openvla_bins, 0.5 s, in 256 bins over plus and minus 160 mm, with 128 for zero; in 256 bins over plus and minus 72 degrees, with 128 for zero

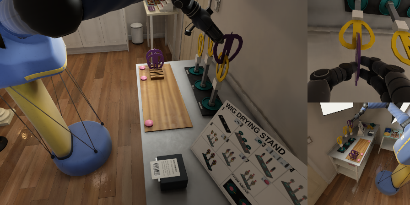R 300 -291 786, 75 41 53, -12 -70 70, 0, tips 0 -12 175, 15 9 177, -15 9 177. Base. Camera 1556, -2 -74 -68

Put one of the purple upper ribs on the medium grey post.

128 144 143 128 128 128 0 128 128 128 128 128 128 128 128 128 128 128 128
